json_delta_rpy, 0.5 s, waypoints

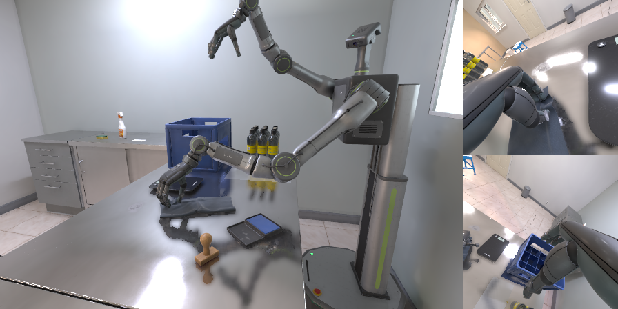R 696 140 612, 0 0 -100, 100 0 0, 114, tips 18 -13 147, 25 124 148, 5 125 149, -15 125 145, -33 123 122. L 820 513 19, 3 2 -100, -80 -60 -3, 27, tips 18 -32 148, 25 -75 150, 5 -78 149, -15 -76 145, -33 -80 130. Camera 386 1270 426, 23 -94 -25, -97 -24 -1

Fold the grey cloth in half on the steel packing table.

{"right": {"position": {"x": 0.0, "y": -0.1, "z": 0.2}, "rotation": {"roll": 0.1, "pitch": -0.1, "yaw": 0.0}}, "left": {"position": {"x": -8.6, "y": -5.9, "z": -0.9}, "grip": 0.12, "thumb": {"thumb_x": 0.0, "thumb_y": -6.0, "thumb_z": 0.4}, "index": {"index_x": 0.0, "index_y": 8.7, "index_z": -0.2}, "middle": {"middle_x": 0.0, "middle_y": 9.6, "middle_z": 0.0}, "ring": {"ring_x": 0.0, "ring_y": 11.6, "ring_z": -0.4}, "little": {"little_x": 0.7, "little_y": 9.7, "little_z": 0.0}}}
